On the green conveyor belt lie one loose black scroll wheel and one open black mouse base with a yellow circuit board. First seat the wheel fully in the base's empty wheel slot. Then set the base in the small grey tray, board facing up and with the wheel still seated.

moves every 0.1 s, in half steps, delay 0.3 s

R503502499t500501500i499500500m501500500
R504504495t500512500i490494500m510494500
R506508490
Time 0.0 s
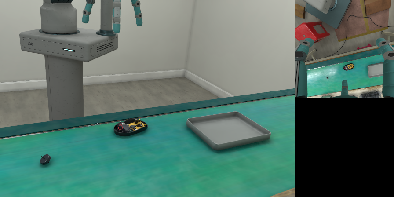C523 R471531473501600499594499465184t500394679i591553679m409553679e412424554

R508512484499498502500t500510499i491495499m509495499
R509514478500498504500t500507499i491495499m509495499
R511516472t500506500i490494500m510494500
R511520466499498504500t500506500i490494500m510494500
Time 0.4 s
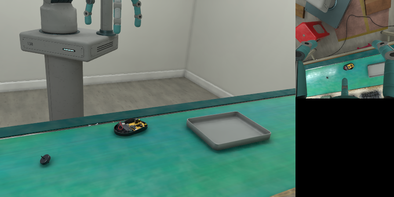C523 R471531471501600499594499466169t500406679i582547679m418547679e412424553

R513520462499496504500t500506500i489494500m511494500
R515522461t500507500i490494500m510494500
R515522461499498504500t500508500i490494500m510494500
R515522461499498504500t500509500i489494500m510494500
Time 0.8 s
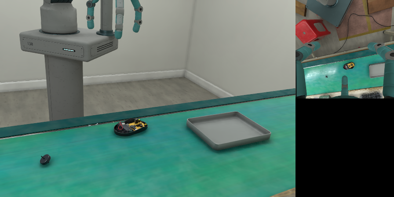C523 R473534465498600499594502467146t500414679i570541679m430541679e418425548

R515522461499498504500t500509500i490494500m510494500
R515522461499498504500t500509500i490494500m510494500
R515522461499496504500t500509500i490494500m510494500
R517520462499496504500t500509500i490494500m510494500
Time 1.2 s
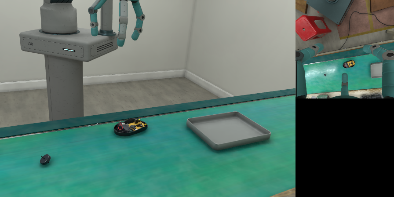C523 R476539456495600499595504469120t500424679i557533679m442533679e426427541

R517522462499498504500t500512500i490494500m510494500
R517522462499498504500t500512500i490494500m511494500
R515522461499498504500t500512500i489494500m511494500
R514522463499498504500t500512500i489494500m511494500
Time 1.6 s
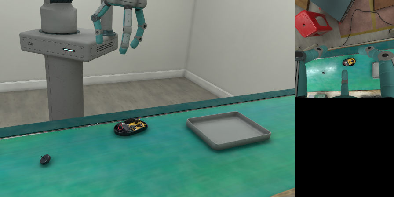C523 R480542448492600499595507471094t500435679i546526679m454526679e432430534

R514524463499496504500t500512500i490494500m510495500
R515522461499496504500t500512500i495497500m505497500
R515522461499498504500t500512500i497498500m503498500
R517524462499498504500t500501499i498499499m502498499
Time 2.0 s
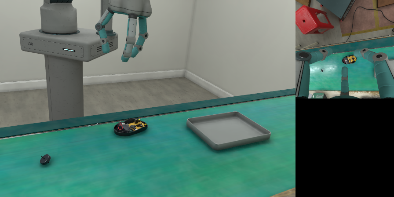C523 R482547440489599498596510473064t500451679i533519679m467519679e439435527

R515524461t500507497i488493495m512493495
R515522461499498502500t500505500i499500500m501500500
R515522461500496504500t500511498i490494496m510494496
R514522463500496504500t500517493i481489489m519489489
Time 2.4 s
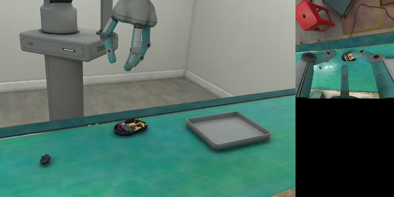C523 R486551431486599498596513475050t500461678i528516679m472516679e445441520

R513520460499498504500t500501500i499500500m500499500
R513520460499498504500t500494504i511507505m489507505
R513524460499496504500
R516524459499496504500
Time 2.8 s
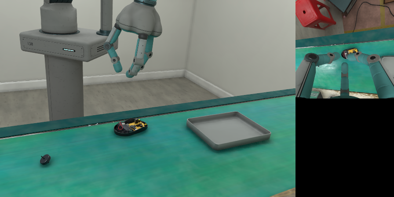C523 R488555423483599498596516477015t500477673i513507671m487507671e450447513

R515522461499498504500
R515522461499498504500
R515522461499498504500i501500500m499500500
R515522461499498504500
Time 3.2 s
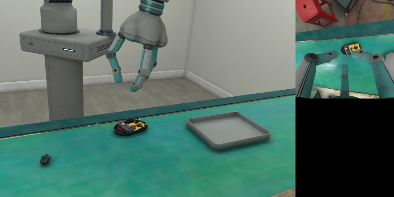C523 R491559414480598497596519479044t500468679i527516679m473516679e455455507

R517522462499496504500
R517524462
R514522463499498502500
R512518470499498504500
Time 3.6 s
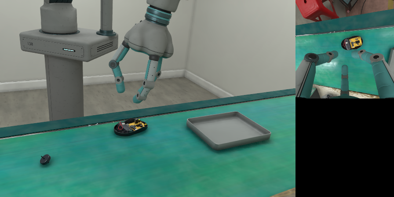C523 R494563406478597496596521480045t500467679i528516679m472516679e459465501

R511514476
R510510480499498502500
R505510487
R504506495
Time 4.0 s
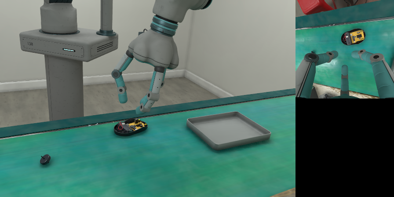C523 R496567399475597496595524482046t500467679i528516679m472516679e463475496

hold
hold
hold
hold
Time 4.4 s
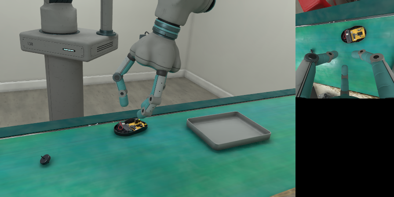C523 R497568397475597495595524482046t500467679i528516679m472516679e464479494

R503504497
R506504496
R506504496
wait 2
R500506496499498502500t500506499i496498500m504498500
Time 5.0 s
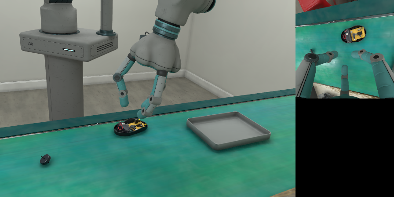C523 R497568397475597495595524482046t500467679i528516679m472516679e464480494

R495506492500496504500
R489508489499494508500t500505500i496498500m504498500
R485510488498494510500t500502500i497498499m503498499
R482510485499492514500t500510496i487492494m513492494
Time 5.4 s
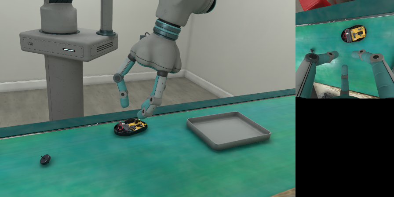C523 R497568396474596495595525483041t500470679i527516679m473516679e464480494

R479512483500490517500t500504498i496497498m504497498
R477514482500488517500t500509496i489494495m511494495
R475514482497488518500t500494503i506503504m494503504
R475514482497490518500
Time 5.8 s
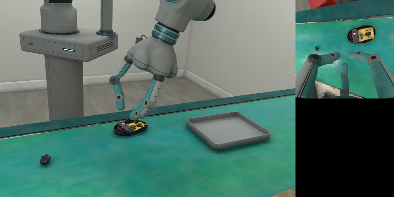C523 R493569393466594493594533488023t500478677i518511676m482511676e465483493

R475514482498490516500
R474512479498488516500i503502501m497502501
R475514482499488519500
R475514482499490519500
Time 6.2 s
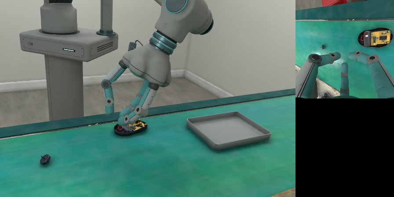C523 R488571390455589489589545496029t500475679i521512678m479512678e466487492

R475514482498490516500
R473514481498488516500
R473514481497488518500
R475514482497490518500
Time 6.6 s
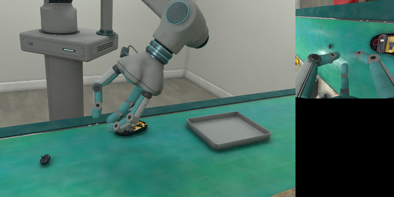C523 R482573386445582484583556503033t500474679i523513679m477513679e466491491

R476516484498490516500
R474514484498488516500
R475514482497488518500
R475516482497488518500
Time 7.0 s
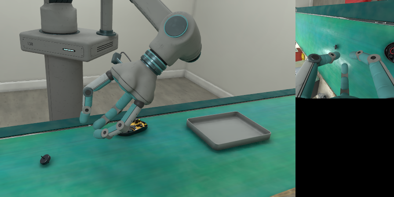C523 R476575382437574478575566508033t500474679i523513679m477513679e466494490

R474516484500488517500
R474514484500490517500
R475512482498490516500
R474516484497488518500
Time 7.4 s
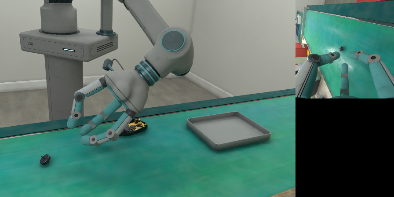C523 R470577379430566471565575514033t500474679i523513679m477513679e465496489

R474514484497488518500
R478514485499490514500
R484510487498492512500
R488508491499494508500
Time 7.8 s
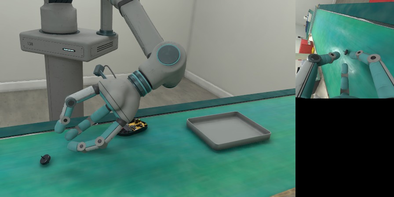C523 R465580376425556465553583518033t500474679i523513679m477513679e464498488

R492506493500496506500
hold
R501506498
hold
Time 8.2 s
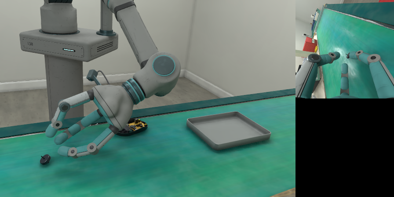C523 R461581373423550460546587520033t500474679i523513679m477513679e462499487

hold
R501504496
R500504496
R498506495499500502500
R498508495
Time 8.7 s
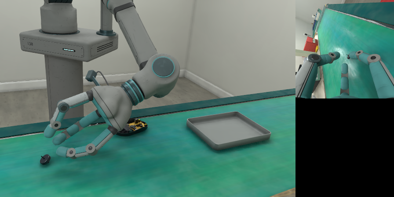C523 R461581373423549460545587520033t500474679i523513679m477513679e462499487

R498512495
R497510492
R495510492499500502500
R495510492
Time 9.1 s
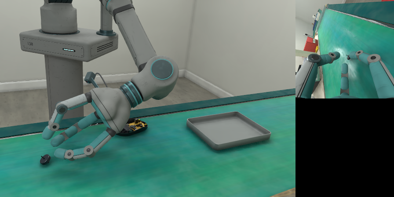C523 R460582372422548460544588520033t500474679i523513679m477513679e462500487

R494514493
R494514493499498502500
R494512493
R494512493499500502500
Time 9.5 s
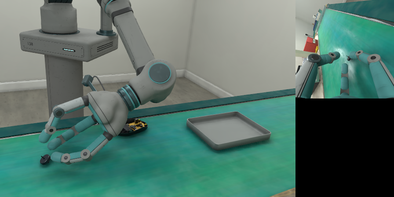C523 R458584371422548460543588520033t500474679i523513679m477513679e461502486

R496510494
R498510495
R500506494
R500508496
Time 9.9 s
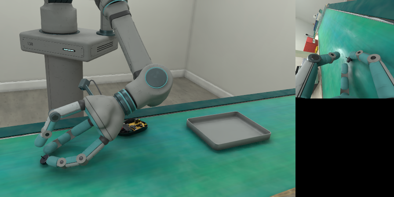C523 R456586370421547459542588519033t500474679i523513679m477513679e461504485

hold
hold
hold
R503504499
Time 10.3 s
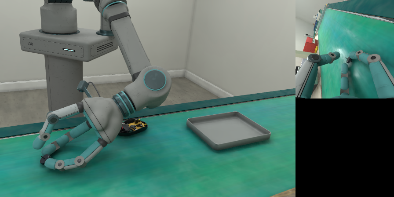C523 R456587369422546459542589519033t500474679i523513679m477513679e460505485

R503506499t500506500i496498500m504498500
hold
Ri496498500m504498500
Rt500503498i495497498m505497498
Rt500500499i498499500m502499500
Rt500499500
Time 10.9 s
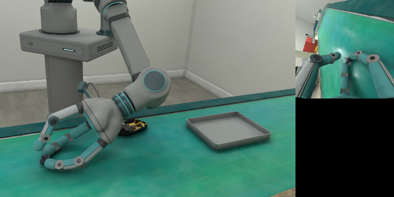C523 R455587369422546459542589519026t500478679i520512679m480512679e460505485

Rt500499501
hold
Ri498500499m502500499
hold
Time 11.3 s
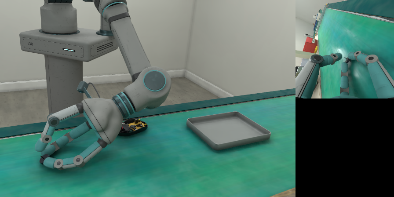C523 R455587369422546459542589519023t500480678i519510679m481510679e460505485

hold
R503500499i497500499m502500499
R504496500m503500499
R505494498501500498500
R504492500501500496500
R504486500501500496500
R505486498503500497500i497499499
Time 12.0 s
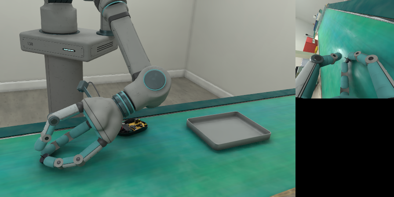C523 R456586370422546459542589519023t500479679i519511679m481510679e460504485

R505488498503500497500m503499499
R504488500
R504492500501500498500m504499499
R503498499
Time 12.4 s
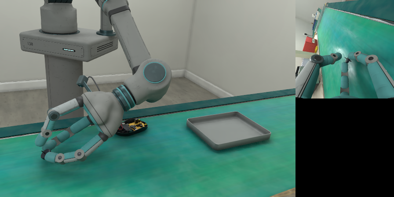C523 R456583370423549459545587521023t500479679i519511679m481511679e460501485

R503498499i496500499
hold
hold
Ri496499498m504500498
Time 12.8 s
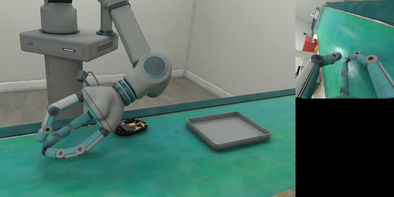C523 R457581370424551460546586521022t500479679i519510679m482510679e460498486

hold
hold
hold
hold
